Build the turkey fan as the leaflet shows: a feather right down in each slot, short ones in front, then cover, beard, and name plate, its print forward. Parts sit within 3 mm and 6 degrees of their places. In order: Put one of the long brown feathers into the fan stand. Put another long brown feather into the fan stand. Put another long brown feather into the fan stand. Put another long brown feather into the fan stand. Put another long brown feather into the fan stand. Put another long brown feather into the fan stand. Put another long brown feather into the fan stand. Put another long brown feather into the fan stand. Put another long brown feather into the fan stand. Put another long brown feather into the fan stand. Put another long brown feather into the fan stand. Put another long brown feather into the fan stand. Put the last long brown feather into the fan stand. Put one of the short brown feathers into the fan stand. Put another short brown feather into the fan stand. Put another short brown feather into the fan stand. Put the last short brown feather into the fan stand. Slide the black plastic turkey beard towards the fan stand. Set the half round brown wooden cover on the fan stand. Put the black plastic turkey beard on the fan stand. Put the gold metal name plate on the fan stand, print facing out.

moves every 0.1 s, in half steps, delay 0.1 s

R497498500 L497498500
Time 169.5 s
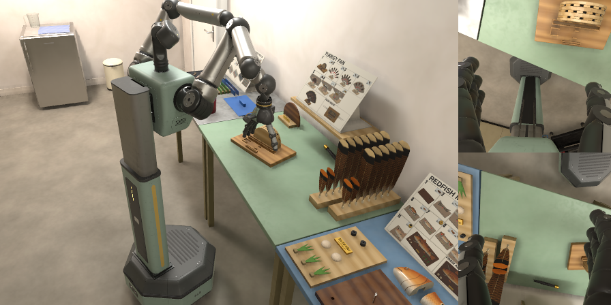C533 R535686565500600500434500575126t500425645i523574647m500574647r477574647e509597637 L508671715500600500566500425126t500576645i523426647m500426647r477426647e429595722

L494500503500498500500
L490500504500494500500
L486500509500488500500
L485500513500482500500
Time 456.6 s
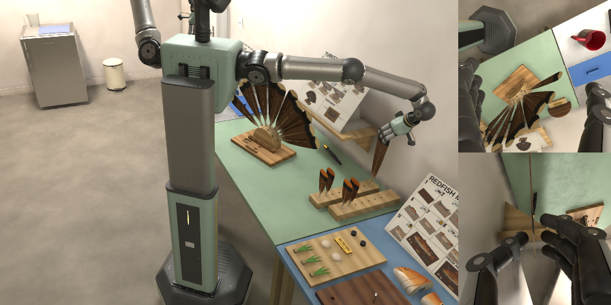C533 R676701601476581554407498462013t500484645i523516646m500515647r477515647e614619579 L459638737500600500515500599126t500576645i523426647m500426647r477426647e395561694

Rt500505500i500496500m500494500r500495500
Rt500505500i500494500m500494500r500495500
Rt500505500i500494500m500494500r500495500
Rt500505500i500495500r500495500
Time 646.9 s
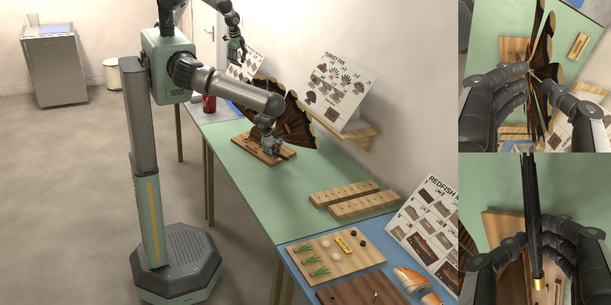C533 R563758655538591520432542440015t500483644i523516647m500516647r477515647e543653575 L515661725519597515575476561016t500517645i523484646m500484647r477484646e447573761

R474496533
R474498530499500499500
R474498530500500497500
R472496532500500497500
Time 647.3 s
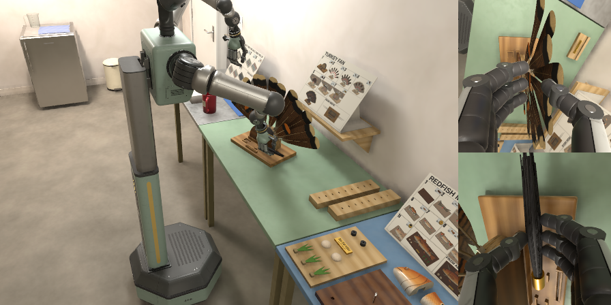C533 R557758662539590520432542440015t500483644i523516647m500516647r477515647e543655582 L515662725519597515575476561016t500517645i523484646m500484647r477484646e447573761

R474496530
R474496530499500499500
R474498530
R475498531499500499500
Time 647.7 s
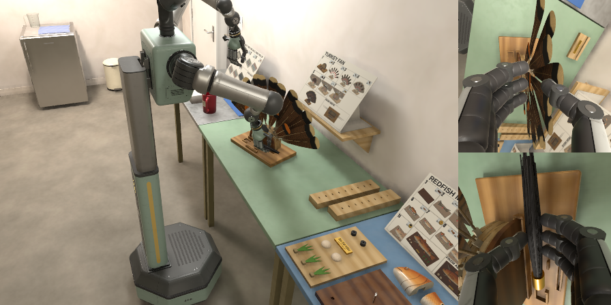C533 R552757669540590519433543439015t500483644i523516647m500516647r477515647e543657590 L515662725519597515575476561016t500517645i523484646m500484647r477484646e447573761

R474498530
R472496532500500497500
R474496530500500497500
R475496531
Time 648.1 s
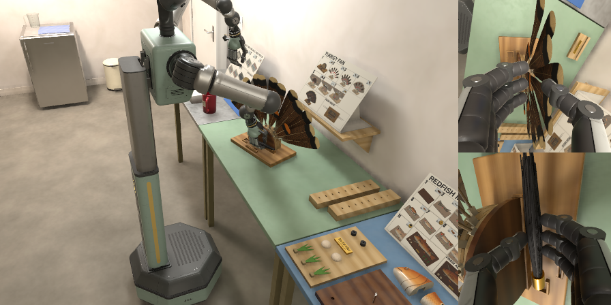C533 R547757675541589519433543439015t500483644i523516647m500516647r477515647e542659596 L515662725519597515575476561016t500517645i523484646m500484647r477484646e447573761

R476496530499500499500
R476498527
R481502523500500497500
R485506519
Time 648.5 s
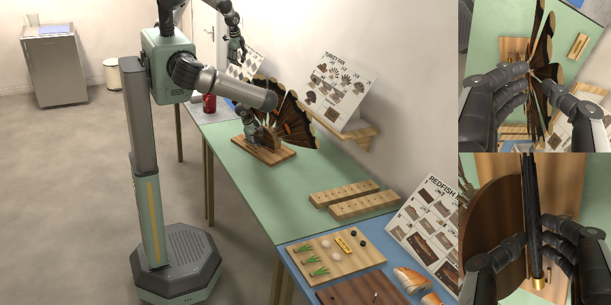C533 R542757683542589518434543439015t500483644i523516647m500516647r477515647e539662606 L515662725519597515575476562016t500517645i523484646m500484647r477484646e447573761

R492508514
R495508511
R496506507
R497504503t500513495i500492497m500492497r500492497
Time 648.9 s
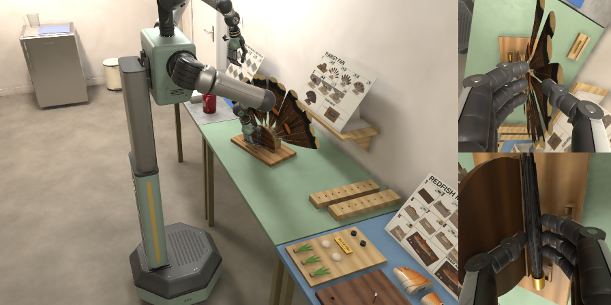C533 R541759686542589518434544439015t500483644i523516647m500516647r477515647e538664609 L515662725519597515575476561016t500517645i523484646m500484647r477484646e447573761

R497500500
hold
hold
hold
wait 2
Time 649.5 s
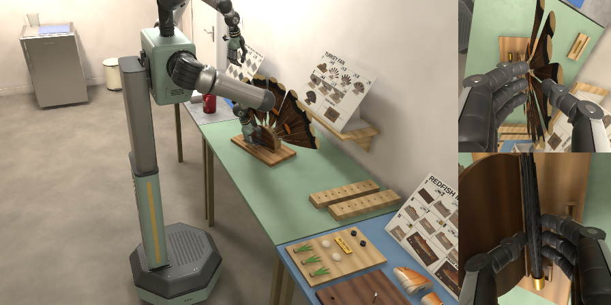C533 R541760686542589518434544439015t500483644i523515646m500516646r477515646e538664609 L515662725519597515575476562016t500517645i523484646m500484647r477484646e447573761

R499498496
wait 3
R499500499
R497502500501500499500
R494504503503500497500
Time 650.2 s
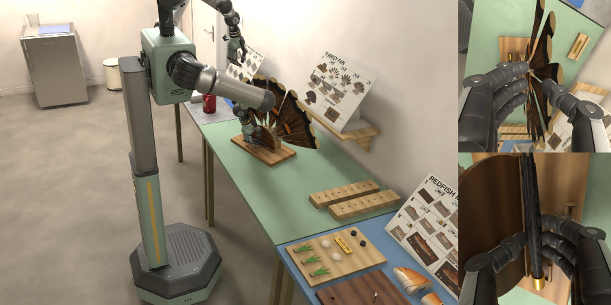C533 R541760686542589518434544439015t500483644i523515646m500516646r477515646e538664609 L515662725519597515575476562016t500517645i523484646m500484647r477484646e447573761

R494502503504500496500
R496502501
R497504500
R497504500
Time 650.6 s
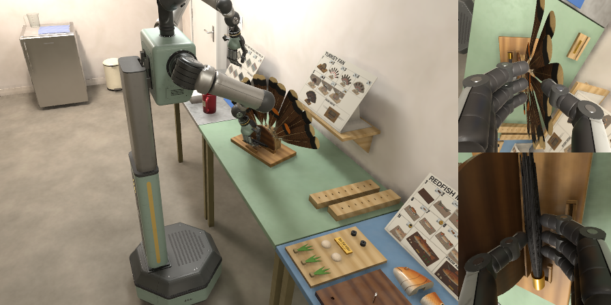C533 R540761686544587520435546440015t500483644i523515646m500516646r477515646e538665609 L515662725519597515575476562016t500517645i523484646m500484647r477484646e447573761

R499504499
R500504497
R499504496
R497502497
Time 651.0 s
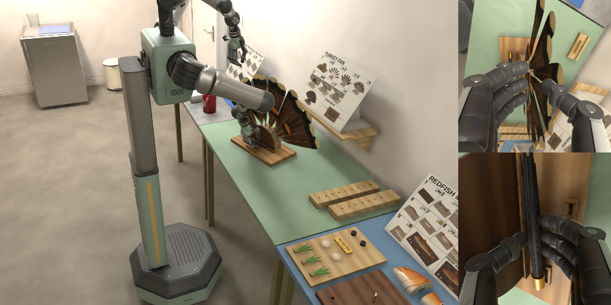C533 R540762687544587520435547440015t500483644i523515646m500516646r477515646e537665609 L515662725519597515575476562016t500517645i523484646m500484647r477484646e447573761

hold
R499498499
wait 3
R499498499
hold
hold
Rm500493497
R499500499t500506498i500497499m500497499r500497499
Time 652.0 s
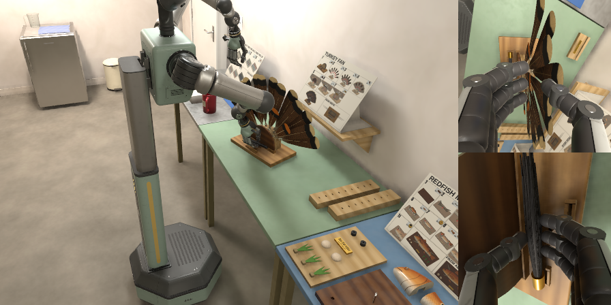C533 R540763687544587520435547440015t500483644i523515646m500516646r477515646e537666609 L515662725519597515575476562016t500517645i523484646m500484647r477484646e447573761

Rt500499500i500501500m500500501r500501500
Rm500501500
Ri500501500r500501500
Rt500499500i500501500m500501500r500501500
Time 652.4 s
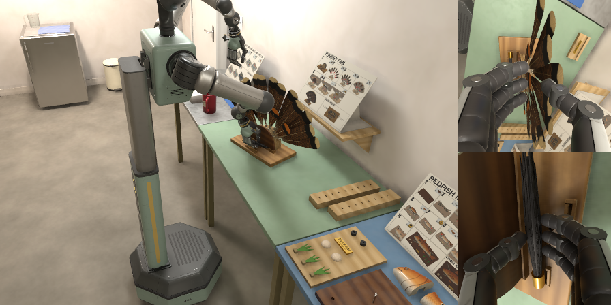C533 R540763687544587520435547440018t500481645i523517646m500517647r477516647e537666609 L515662725519597515575476562016t500517645i523484646m500484647r477484646e447573761

Ri500502500m500502500r500502500
Rt500497500i500504500m500503500r500504500
Rt500497500m500503500
Rr500503500
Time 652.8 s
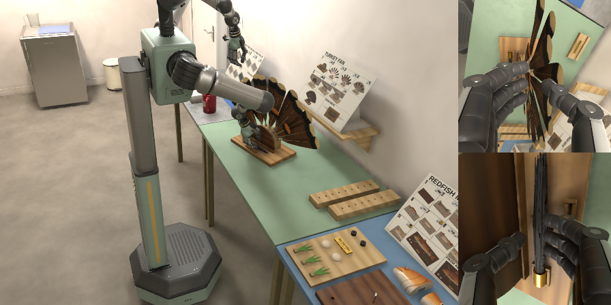C533 R540763687544587520435547440023t500479645i523520646m500520647r477520647e537666609 L515662725519597515575476562016t500517645i523484646m500484647r477484646e447573761

hold
Rt500499500
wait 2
R496492496
R494488494t500499500i500501500m500501500
R491480492
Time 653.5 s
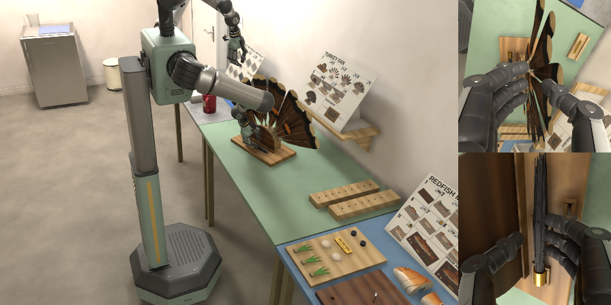C533 R540762686544587520435547440025t500478645i523521647m500521647r477521647e537665609 L515662725519597515575476562016t500517645i523484646m500484647r477484646e447573761

R489476492t500498500i500502500m500502500r500502500
R487470487e506486497
R487466482
R490464473t500496500i500504500m500504500r500504500
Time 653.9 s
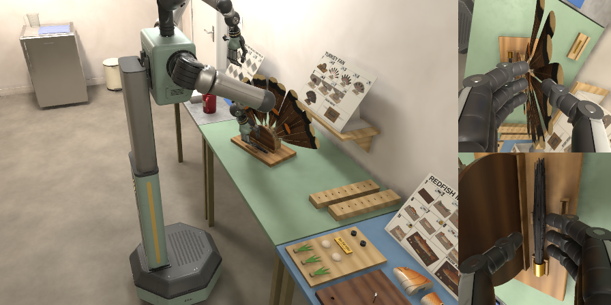C533 R537756684544587520435547440029t500476645i523523647m500522647r477523647e539663607 L515661725519597515575476562016t500517645i523484646m500484647r477484646e447573761

R491462463t500498500i500501500m500502500r500502500
R489458456t500495500i500504500m500504500r500504500 L499498496
R491456452t500499500i500501500m500501500r500501500
R494454449t500496500i500504500m500504500r500504500e518458479
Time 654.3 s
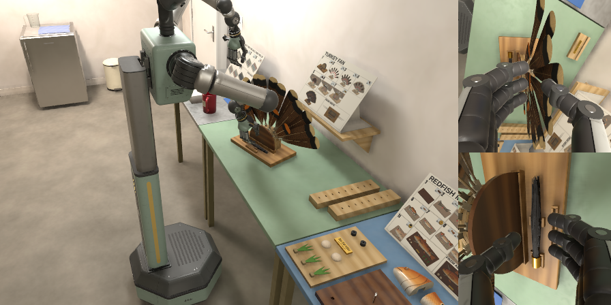C533 R536747675544587520435547440036t500472645i523526647m500526647r477526647e541660601 L515662725519597515575476561016t500517645i523484646m500484647r477484646e447573761

R496456446497500500500t500499500i500501500m500501500r500501500e524434487
R502460443t500495500i500505500m500505500r500504500e524424487
R503464442496502501500t500499500i500501500m500501500r500501500e521422487
R509466439493502502500t500496500i500504500m500504500r500504500e518420484
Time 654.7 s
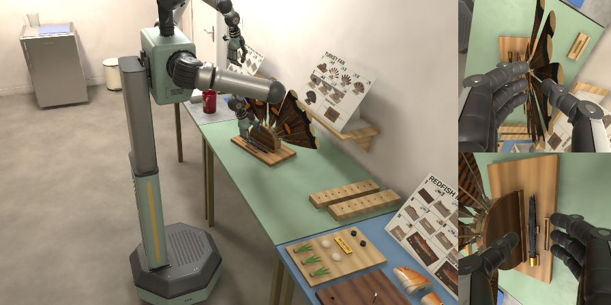C533 R536739665544588519435546439041t500470645i523529647m500529647r477528647e545649598 L515662725519597515575476562016t500517645i523484646m500484647r477484646e447573761

R512468439493500502500t500499500i500501500m500501500r500501500e512432470
R515472439493500502500t500495500i500504500m500504500r500504500
R515474439493502502500t500499500i500501500m500501500r500501500
R516476440494502503500t500496500i500504500m500504500r500504500
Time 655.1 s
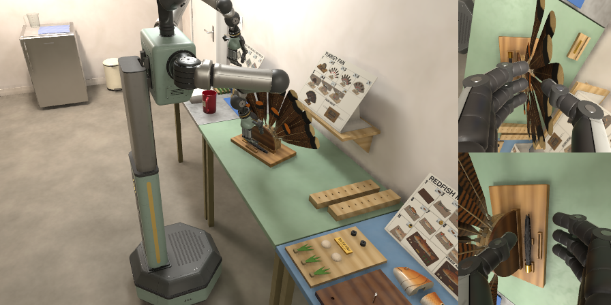C533 R539732650543589514434542438047t500467645i523532647m500532647r477531647e548634589 L515662725519597515575476561016t500517645i523484646m500484647r477484646e447573761

R516478446494500503500t500499500i500501500m500501500r500501500
R513482452493500502500t500495500i500504500m500504500r500505500
R509482459t500498500i500501500m500501500r500501500
R507486467496502501500t500495500i500504500m500504500r500504500
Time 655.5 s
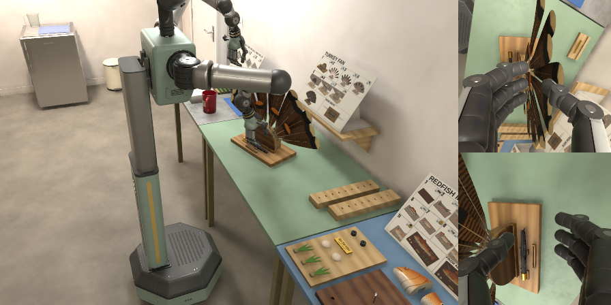C533 R543728640542590511434539436052t500464645i523534647m500534647r477535647e547630577 L516662725519597515575476561016t500517645i523484646m500484647r477484646e447573761

R507488473t500499500i500501500m500501500r500501500
R505490480497500500500t500496500i500505500m500505500r500504500
R503494486t500493500i500507500m500507500r500507500
R498496493t500490500i500510500m500510500r500510500
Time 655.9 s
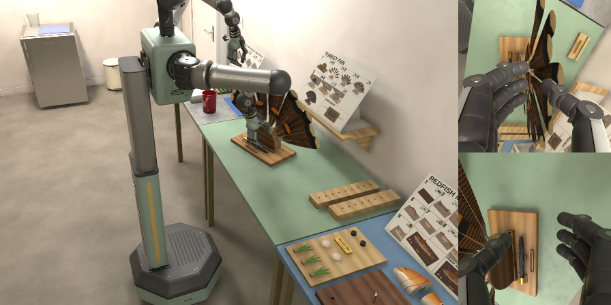C533 R544727635542590509433537436057t500462645i523537647m500537647r477537647e546628572 L516662725519597515575476561016t500517645i523484646m500484647r477484646e447573761

Rt500488500i500511500m500511500r500511500
Rt500488500i500512500m500512500r500512500
Rt500487500i500512500m500512500r500512500
Rt500487500i500512500m500512500r500512500
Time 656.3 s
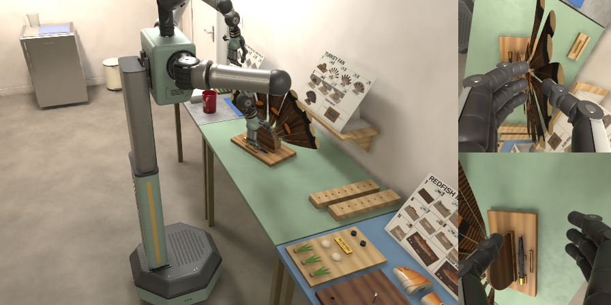C533 R544726635542591509433537436087t500448645i523552647m500552647r477552647e546628571 L516662725519597515575476561016t500517645i523484646m500484647r477484646e447573761

Rt500487500i500511500m500511500r500511500
R497500500
hold
Rt500498499
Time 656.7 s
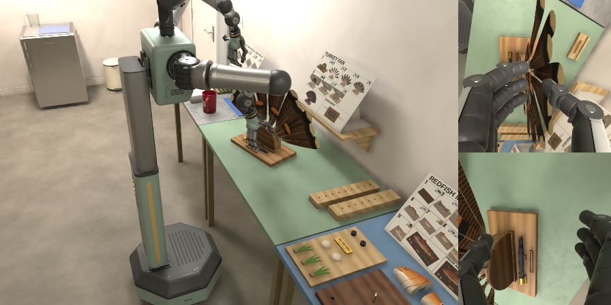C533 R544727635542591509433537436108t500437645i523562647m500562647r477562647e546628572 L516662725519597515575476561016t500517645i523484646m500484647r477484646e447573761

R497498500
hold
Rt500499500
B502503496
B509511484
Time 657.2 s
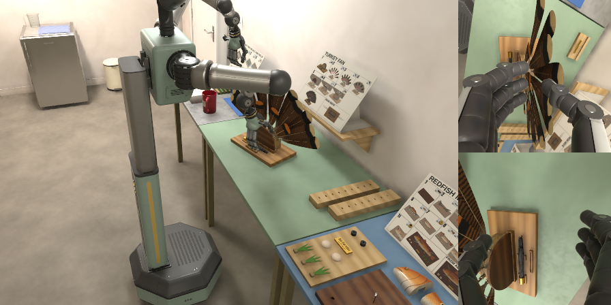C533 R544727635542591509433537436109t500435645i523563647m500563647r477563647e546628572 L516662725519597515575476561016t500517645i523484646m500484647r477484646e447573761

B519523468
B528534454
B534541445
B537543441
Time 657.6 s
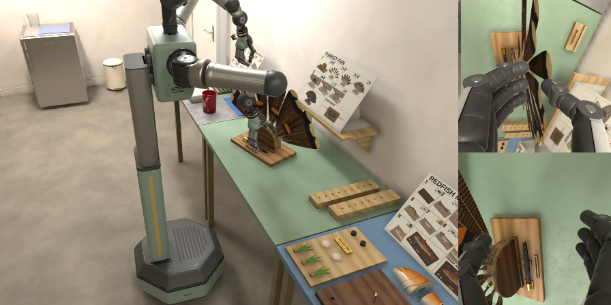C533 R548726635542590504425537445110t500435645i523563647m500563647r477563647e542628573 L532661728521597512582476551016t500517645i523484646m500484647r477484646e469573773

B536542442
B531536449
B524528460
B513516477
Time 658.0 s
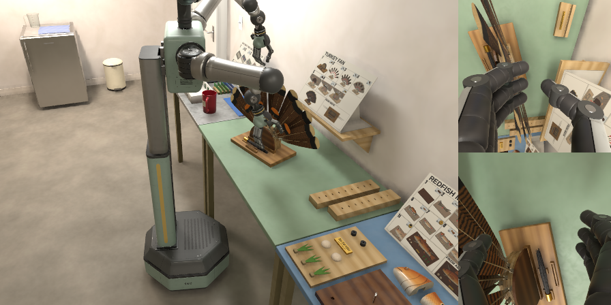C533 R554727638542591497418537456110t500435645i523563647m500563647r477563647e539628575 L551662732522597509589477539016t500517645i523484646m500484647r477484646e491573783

hold
hold
hold
hold
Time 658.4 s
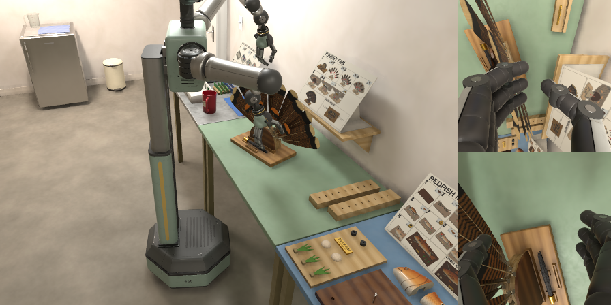C533 R553726636542590496417537458110t500435645i523563647m500563647r477563647e537628575 L553661730523597509590476537016t500517645i523484646m500484647r477484646e498573785

hold
hold
hold
hold
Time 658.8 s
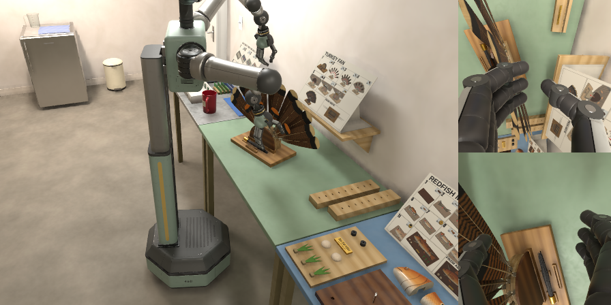C533 R554727636542591496417537458110t500435645i523563647m500563647r477563647e537628575 L554662731522597508590476537016t500517645i523484646m500484647r477484646e499573785

hold
hold
L501500504
L509504511t500501500
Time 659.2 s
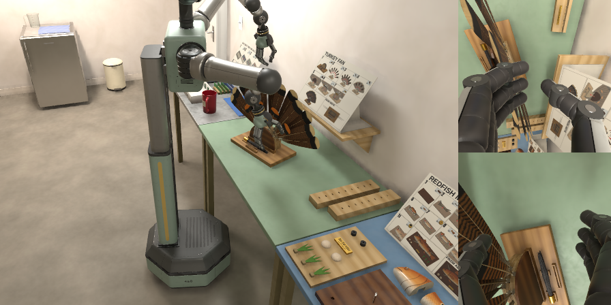C533 R554726636542590496417537458110t500435645i523563647m500563647r477563647e537628575 L553661730523597509590476537016t500517645i523484646m500484647r477484646e498573785

L514508520
L519508527i500499500m500499500
L523510534
L529514539t500501500r500499500
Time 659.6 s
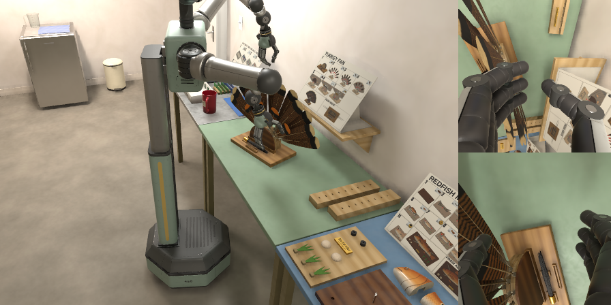C533 R554727636542591496417537458110t500435645i523563647m500563647r477563647e537628575 L557663735522597508590476537017t500518645i523484646m500484647r477484646e499575786

L535518548
L539520555t500501500i500499500m500499500r500498500
L545528560500502500500r500499500
L548536560t500501500i500499500m500499500r500499500e513524510
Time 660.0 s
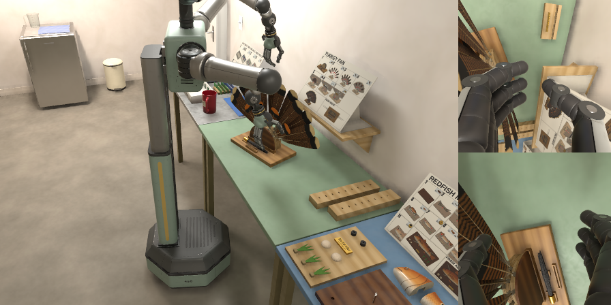C533 R554726636542590496417537458110t500435645i523563647m500563647r477563647e537628575 L566668746522597508590476536018t500519645i523483646m500483647r477483646e499579791

L546548556501500501500
L542556552500500503500t500501500i500499500m500499500r500499500
L539568543t500501500e531556511
L535576539499500504500t500501500i500499500m500499500r500499500
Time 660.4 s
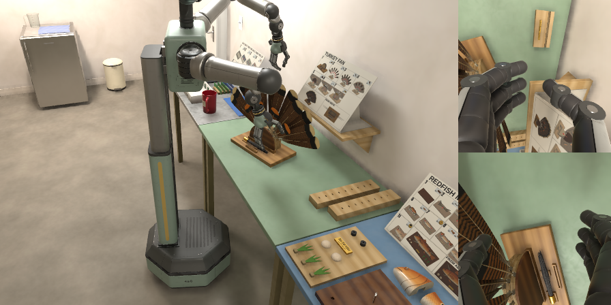C533 R554727636542591496417537458110t500435645i523563647m500563647r477563647e537628575 L576679758520598508591479536020t500520645i523482646m500482647r477482647e503586793

L529580534497500506500
L527580526497500506500t500501500i500499500m500499500r500499500e535564501
L526582525499500504500
L524582527499500504500t500501500i500499500m500499500r500499500
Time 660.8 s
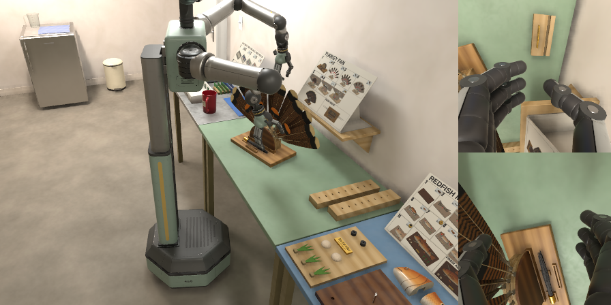C533 R554726636542590496417537458110t500435645i523563647m500563647r477563647e537628575 L583697765515599506592484536022t500520645i523481647m500481647r477481647e510598794

L522578524497500506500e531556488
L517576520497500506500
L516568515497500503500
L511562511499500501500e522554486
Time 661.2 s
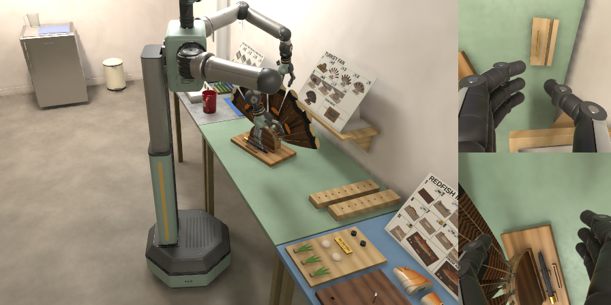C533 R554727636542591496417537458110t500435645i523563647m500563647r477563647e537628575 L589716771510599504592489537023t500521645i523480647m500480647r477480647e517613791

L509556508499500501500
L506550508499500504500
L506542506
L504540501499500501500
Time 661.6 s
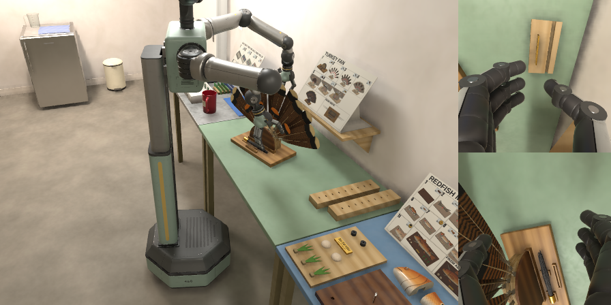C533 R554726636542590496417537458110t500435645i523563647m500563647r477563647e537628575 L591728772507600503593492537023t500521645i523480647m500480647r477480647e521621788

L501536501499500501500
L503532500
L500530500500500503500
L500528500
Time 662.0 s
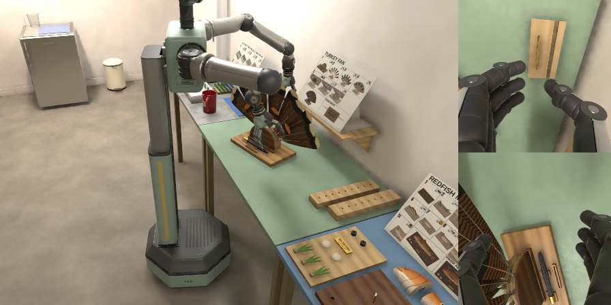C533 R554726636542590496417537458110t500435645i523563647m500563647r477563647e537628575 L592736773506600502593494537023t500521645i523480647m500480647r477480647e523626785

L500528500
L500528500499500501500
L500528500
L500530500
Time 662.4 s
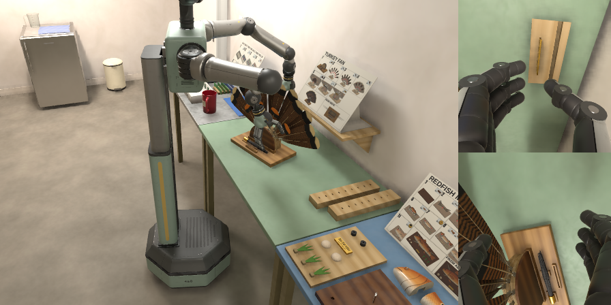C533 R554727636542591496417537458110t500435645i523563647m500563647r477563647e537628575 L592742773504600501593496537023t500521645i523480647m500480647r477480647e525631782

L499530501499500501500e510536481
L499530501
L500528500500500503500
L501530499
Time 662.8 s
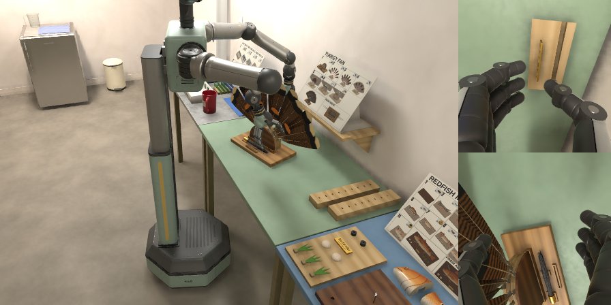C533 R554727636542590496417537458110t500435645i523563647m500563647r477563647e537628575 L593749773502600501593498537023t500521645i523480647m500480647r477480647e527637779

L501528499
L500528500499500501500
L499528501
L499528501
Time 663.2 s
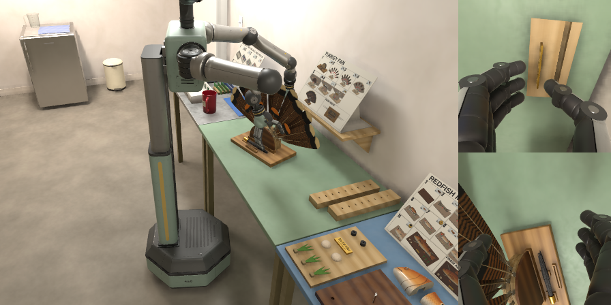C533 R554727636542591496417537458110t500435645i523563647m500563647r477563647e537628575 L593756773501600500593499537023t500521645i523480647m500480647r477480647e528643774

L499522499500500500500
L499514499
L499506499500500500500
hold
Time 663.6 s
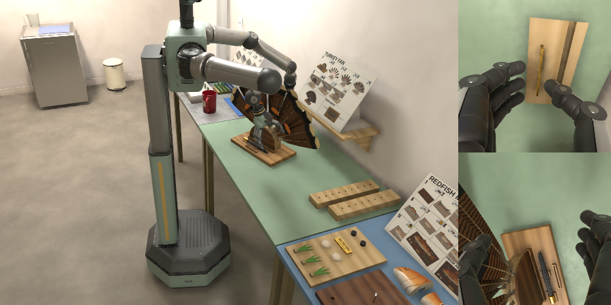C533 R554727636542591496417537458110t500435645i523563647m500563647r477563647e537628575 L594760773501600500593499537023t500521645i523480647m500480647r477480647e529646772

hold
hold
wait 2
L494496500
hold
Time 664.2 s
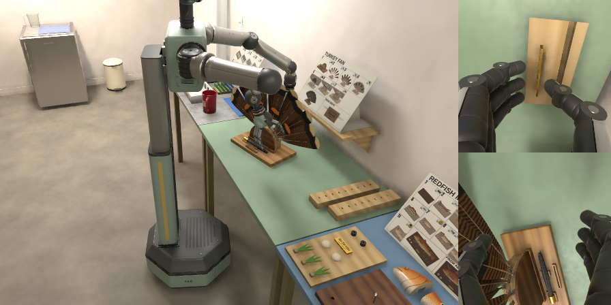C533 R554727636542591496417537458110t500435645i523563647m500563647r477563647e537628575 L594760773500600500593500537023t500521645i523480647m500480647r477480647e529646771

hold
hold
L497498500
L497502500
L500506500499500501500t500499500i500501500m500501500r500501500
